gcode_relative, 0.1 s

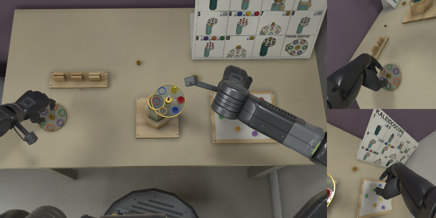R 525 -104 178, -1 0 -100, 99 -15 -1, 15, tips 15 26 124, 15 68 125, 6 44 74, -10 40 66, -21 39 60. L 352 420 52, 0 1 -100, -94 33 0, 17, tips 14 -24 124, 15 -70 125, 7 -43 74, -10 -41 66, -22 -39 59. Base. Camera 139 -16 1091, 30 7 -95, 25 -97 1

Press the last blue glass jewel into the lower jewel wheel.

T1 G91 G1 X6.9 Y-12.9 Z-11.3 A-0.1 B-0.2 C-1.9 S15.3
T2 G91 G1 X0.0 Y0.0 Z0.0 A0.0 B0.0 C0.0 S17.3
